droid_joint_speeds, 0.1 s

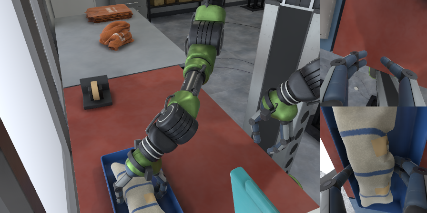R joints -33 36 46 -46 -56 -111, 677 68 42, 17 -5 -98, -94 30 -17, 87, tips 0 -52 145, 12 51 147, -12 52 147. L joints 14 -20 134 44 -110 89, 351 210 133, 18 0 -98, 0 -100 0, 30, tips 0 24 146, 12 -23 147, -12 -23 147. Torso joints 649. Base. Camera 889 464 635, -49 -66 -57, -79 62 -4

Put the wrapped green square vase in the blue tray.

[0.01, -0.11, 0.59, 0.22, -0.33, -0.41, 0.32, 0.000, 0.000, 0.000, 0.000, 0.000, 0.000, 0.000, 0.000, 0.000, 0.00, 0.00, 0.00, 0.00, 0.00, 0.00, 0.76, 0.000, 0.000, 0.000, 0.000, 0.000, 0.000, 0.000, 0.000, 0.000, 0.000, 0.000, 0.000, 0.00]
